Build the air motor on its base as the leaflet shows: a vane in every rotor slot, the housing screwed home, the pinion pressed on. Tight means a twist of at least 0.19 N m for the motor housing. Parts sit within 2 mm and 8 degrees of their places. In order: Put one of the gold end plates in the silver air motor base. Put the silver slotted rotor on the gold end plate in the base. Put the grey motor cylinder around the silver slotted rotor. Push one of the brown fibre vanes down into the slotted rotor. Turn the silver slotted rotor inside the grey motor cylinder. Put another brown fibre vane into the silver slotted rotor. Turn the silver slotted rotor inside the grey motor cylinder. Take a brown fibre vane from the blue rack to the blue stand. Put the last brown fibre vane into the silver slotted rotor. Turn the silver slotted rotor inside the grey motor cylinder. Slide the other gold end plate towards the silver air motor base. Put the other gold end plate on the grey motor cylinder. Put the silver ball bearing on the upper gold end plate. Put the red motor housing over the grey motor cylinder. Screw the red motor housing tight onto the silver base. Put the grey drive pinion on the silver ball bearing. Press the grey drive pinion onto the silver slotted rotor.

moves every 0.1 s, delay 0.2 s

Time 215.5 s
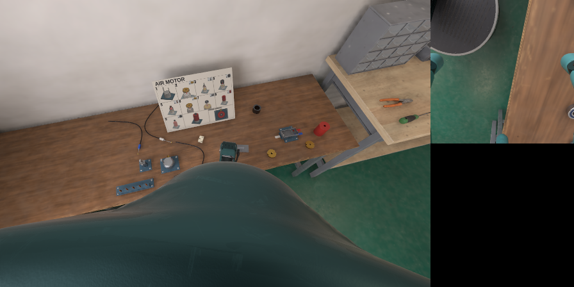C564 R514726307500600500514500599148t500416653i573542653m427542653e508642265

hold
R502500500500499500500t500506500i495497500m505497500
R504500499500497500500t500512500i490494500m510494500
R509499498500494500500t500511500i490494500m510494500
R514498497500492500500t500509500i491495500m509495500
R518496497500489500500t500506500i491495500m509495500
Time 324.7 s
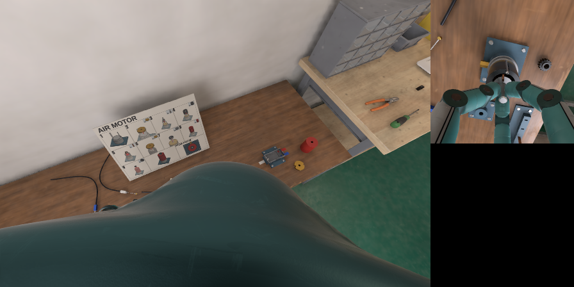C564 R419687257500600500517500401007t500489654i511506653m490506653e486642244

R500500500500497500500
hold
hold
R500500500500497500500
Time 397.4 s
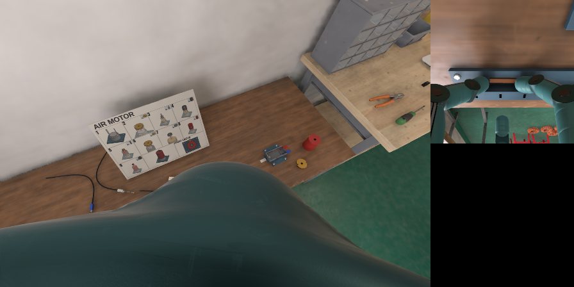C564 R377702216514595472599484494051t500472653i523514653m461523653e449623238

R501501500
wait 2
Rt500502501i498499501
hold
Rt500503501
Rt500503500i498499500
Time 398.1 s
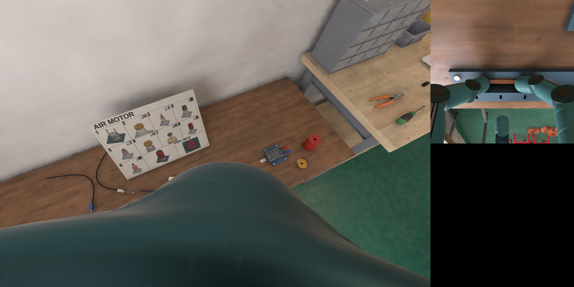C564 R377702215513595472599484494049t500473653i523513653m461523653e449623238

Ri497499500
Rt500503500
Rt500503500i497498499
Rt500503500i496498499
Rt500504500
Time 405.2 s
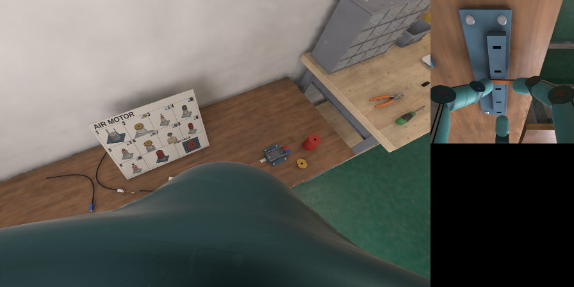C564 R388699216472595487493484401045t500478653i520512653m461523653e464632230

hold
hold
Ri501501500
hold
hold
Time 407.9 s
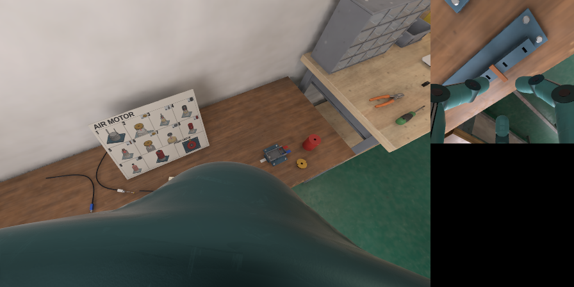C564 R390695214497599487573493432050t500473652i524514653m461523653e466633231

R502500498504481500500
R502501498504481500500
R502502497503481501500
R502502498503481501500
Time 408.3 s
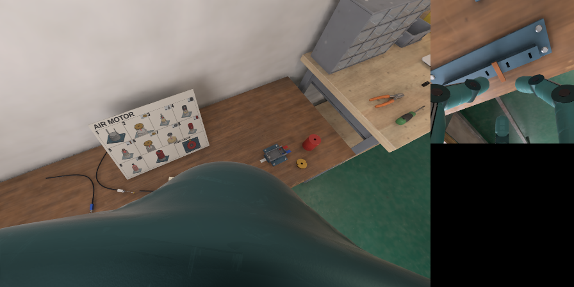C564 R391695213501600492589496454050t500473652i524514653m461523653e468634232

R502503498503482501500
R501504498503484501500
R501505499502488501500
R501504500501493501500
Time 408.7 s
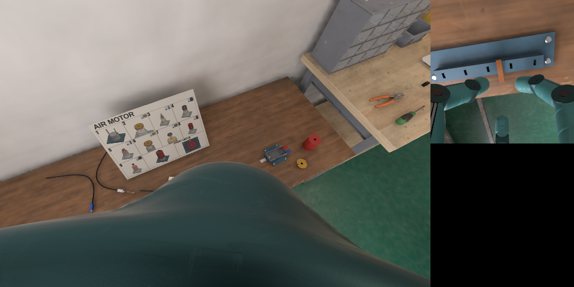C564 R392696212501600498598498479050t500473652i524514653m461523653e470636233

R501503500500497500500
R500501500500499500500
hold
hold
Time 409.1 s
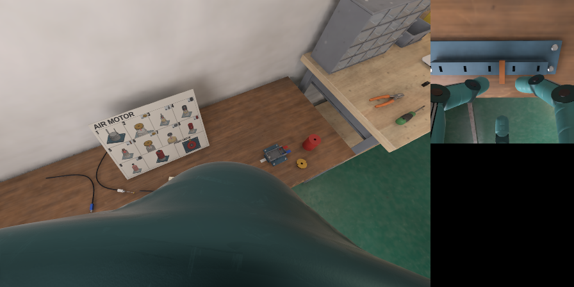C564 R392698212501600500600499491050t500473652i524514653m461523653e471636233

Rt500504502i496498501
hold
Rt500506501
Rt500508499i495497500
Ri494497499
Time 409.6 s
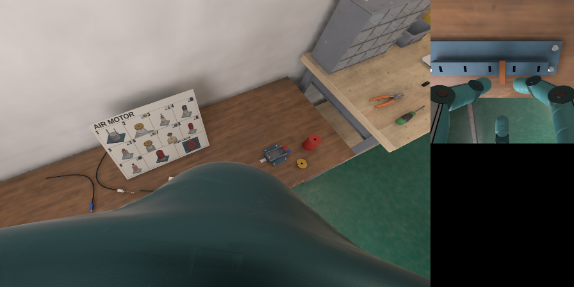C564 R392698212501600500600499491046t500476654i521512654m461523653e471636233

Rt500504499i494497499
hold
hold
hold
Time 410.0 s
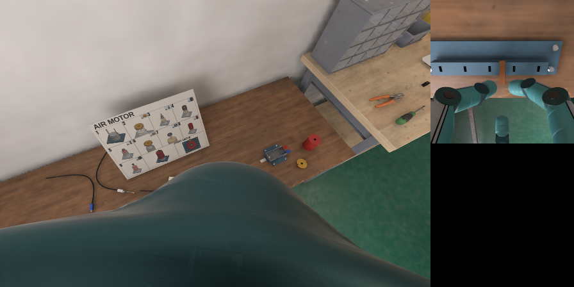C564 R392698212501600500600499491037t500483653i515509653m461523653e471636233

R499503501
R499505501
R499507501
R500507501
R501508501
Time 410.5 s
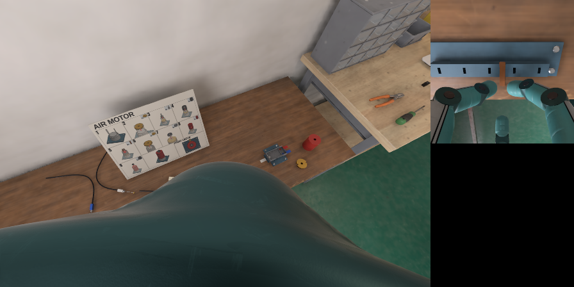C564 R392699212501600500600499491036t500484653i514508653m461523653e471636233

R500507501
R500504500
hold
hold
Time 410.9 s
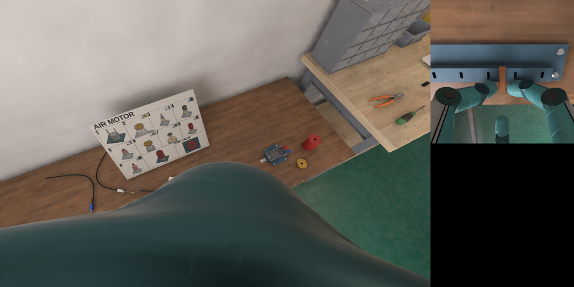C564 R392702212501600500600499491035t500484653i514508653m461523653e470636233

R500501501t500499500i501500499
hold
R501501501t500498500
Ri502501501
Rt500498501
Ri502501502
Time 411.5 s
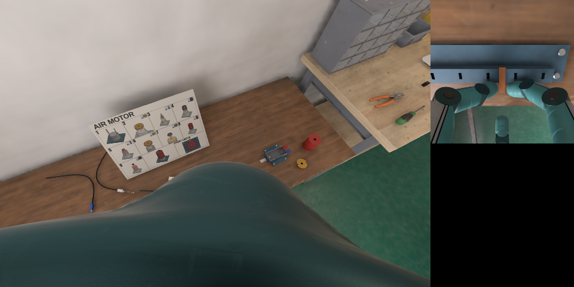C564 R392702212500600500600499491035t500484652i513508652m461523653e471636233

Rt500505500i496498500
hold
Rt500506500i496498500
Rt500505500i496498500
Rt500506500
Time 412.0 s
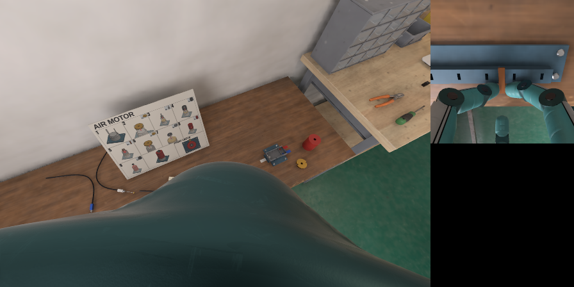C564 R392703213501600500600499491031t500487652i511506652m461523653e471636233

Rt500507499i496498500
Rt500507498i495497499
Rt500506496i494496498
Rt500502497i493496496
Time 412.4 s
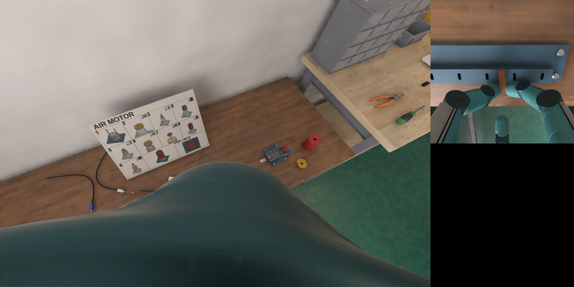C564 R392702212500600500600499491029t500490654i511506654m461523653e471636233

Rt500498498
Rt500498498
hold
hold
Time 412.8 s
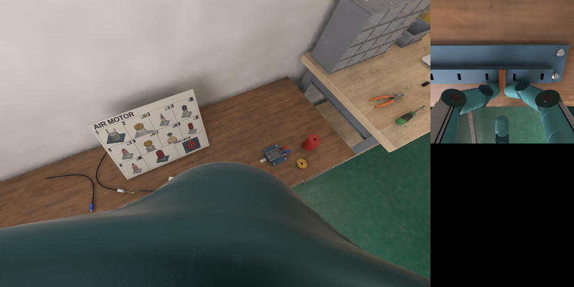C564 R392703213501600500600499491030t500487653i510506653m461523653e471636233

R500498499
R500497499
R500496499
R500497500
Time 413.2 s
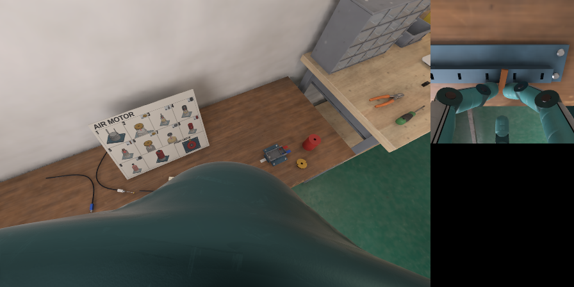C564 R392702212500600500600500491030t500486652i508505653m461523653e471636233

R500498500
hold
hold
R500497500
R500494500
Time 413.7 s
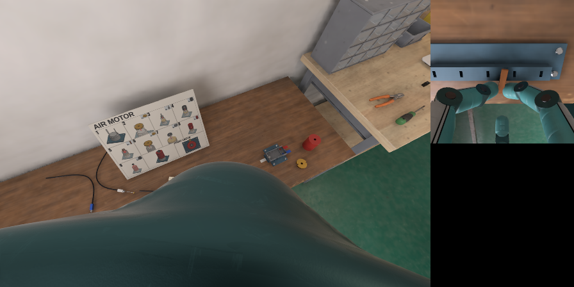C564 R392701212501600500600499491030t500486652i508505653m461523653e471636233

R500490502498501500500
R499489504497503499500
R497490508494506499500
R496492511492508498500
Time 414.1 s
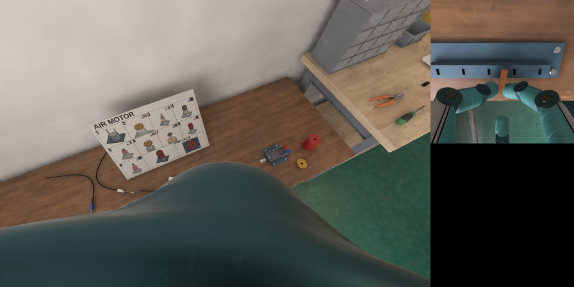C564 R392699212500600499600499491030t500486652i508505653m461523653e471636233

R496494514490509498500
R495495514490509498500
R495497514490509499500
R495498514490509499500
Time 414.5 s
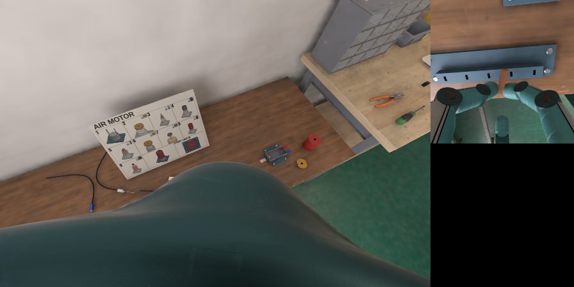C564 R390695216502599488598496481030t500486652i508505653m461523653e470636236

R495499514490510500500
R495500514490510500500
R496500514490510500500
R497500514490509501500
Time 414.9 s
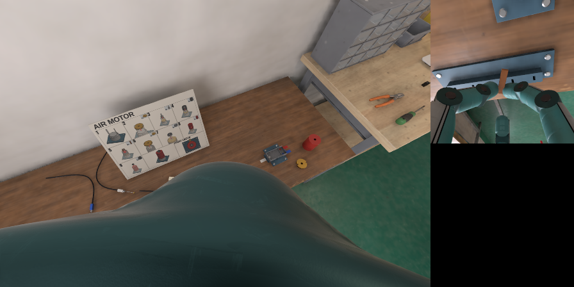C564 R388694222501597474595491469030t500486652i508505653m461523653e470636241

R497500514490509502500
R497501514490509502500
R496501514490510502500
R496501514490510502500
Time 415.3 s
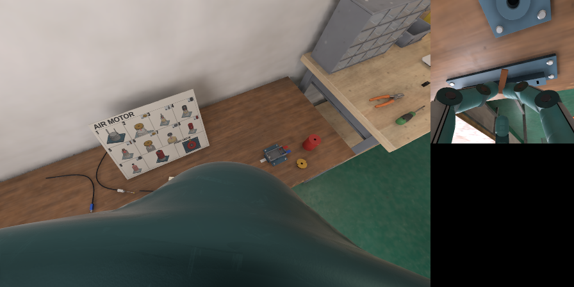C564 R387694227495592460590487458030t500486652i508505653m461523653e471637244

R496501513490509502500
R496501513490509502500
R497500513491509503500
R498500511492508503500
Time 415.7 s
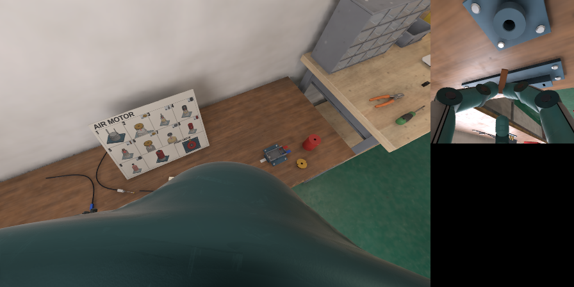C564 R385694232487585449584482449030t500486652i508505653m461523653e473638248

R498502508494506503500
R499504506496504502500
R500506503
R501507502
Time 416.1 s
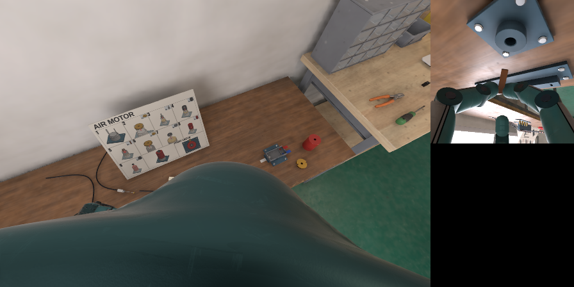C564 R383694236477578441579479442030t500486652i508505653m461523653e475639250

R501509501
R501509501
R500506501
R500503500
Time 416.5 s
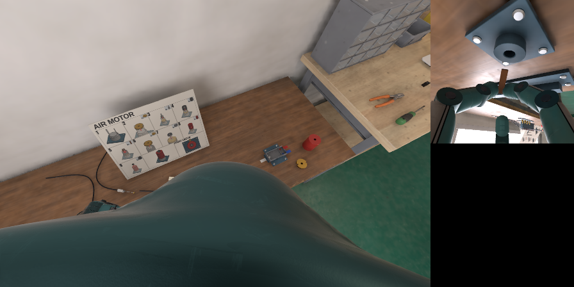C564 R383697237476577440578479441030t500486652i508505653m461523653e475639251

hold
hold
R500500500
hold
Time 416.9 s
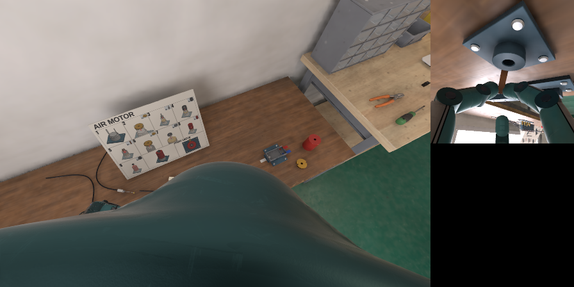C564 R383699237476577440578479441030t500486652i508505653m461523653e475638251

hold
R500500502
R501500503
R501500503
R502499503
R501498503501500499500
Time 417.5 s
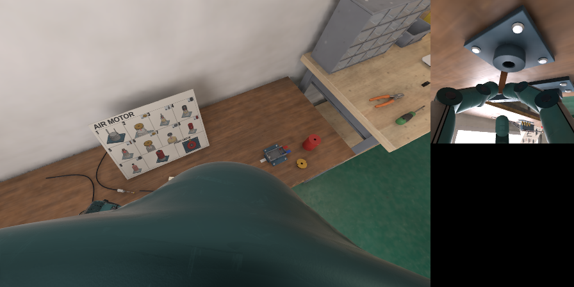C564 R383699238476577440578479441030t500486652i508505653m461523653e475638251

R501498502
R500497501503500499500
R501497501504500498500
R501496501505500498500
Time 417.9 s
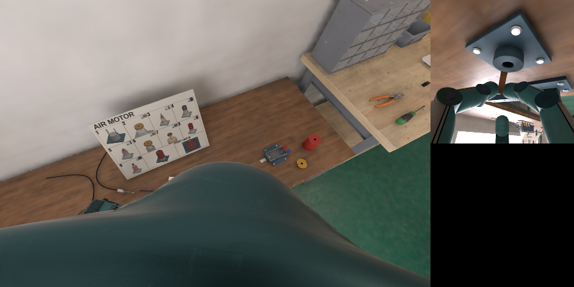C564 R384699239476577441578479441030t500486652i508505653m461523653e475638251

R501497502505500498500
R501497502505500498500
R501497502504500498500
R500498502503500499500t500505501i502501501
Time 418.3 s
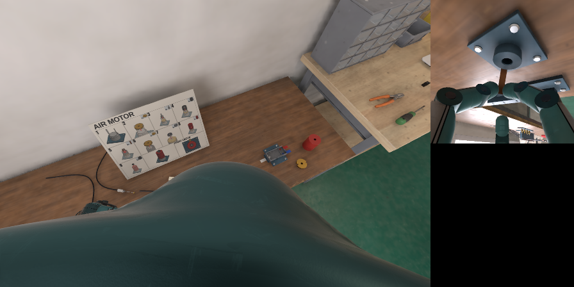C564 R384698240479582447577481439029t500486652i508505652m461523653e475639250

R500499501502500499500t500505500i505503502
Rt500506500i506503502
hold
Rt500500501i499500500
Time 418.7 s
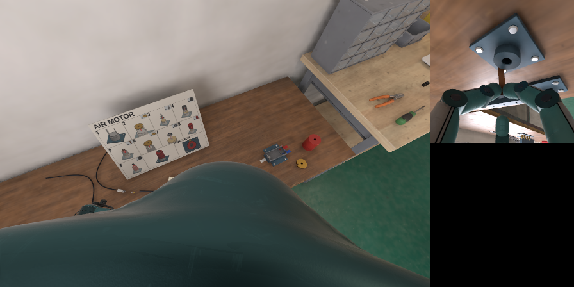C564 R384697241480584450577482438028t500491652i510506653m461523653e475638250

Rt500497500i498499499
Rt500497500i497498499
Ri498499499
hold
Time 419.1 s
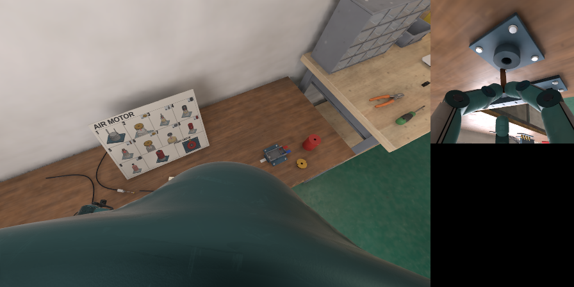C564 R384697241480584450577482438028t500491652i510506653m461523653e475638250

hold
hold
hold
hold
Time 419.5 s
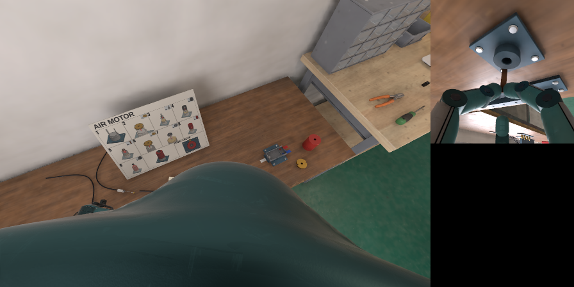C564 R384697241480584450577482438028t500490652i509505653m461523653e475638250

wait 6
R500500501
R500500502
hold
R501500502
hold
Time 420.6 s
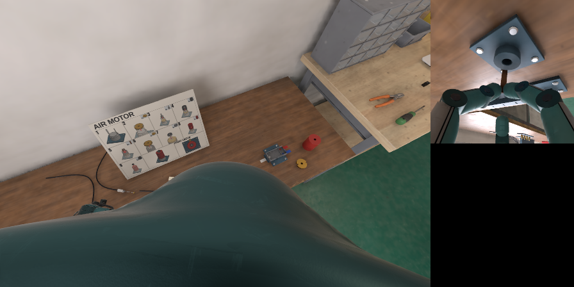C564 R384697241480584450577482438028t500490652i509505653m461523653e475638250

R501499501
R501499501
hold
hold
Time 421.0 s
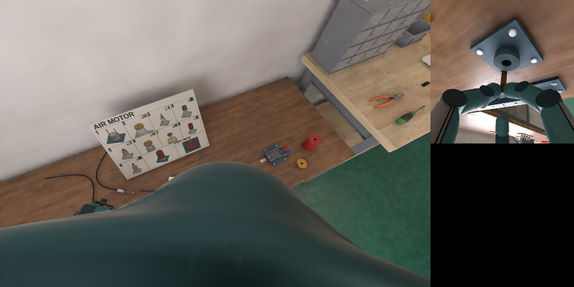C564 R385697242480584450577482438028t500490652i509505653m461523653e475638250

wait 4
R500499500
R500498500
R500497500
R500497500
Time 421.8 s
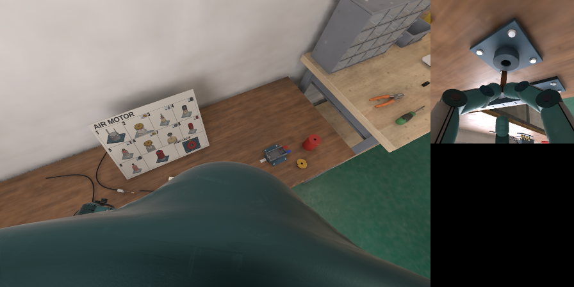C564 R385697242480584450577482438028t500490652i509505653m461523653e475639250

R500497500
R501497500
R501497500
hold
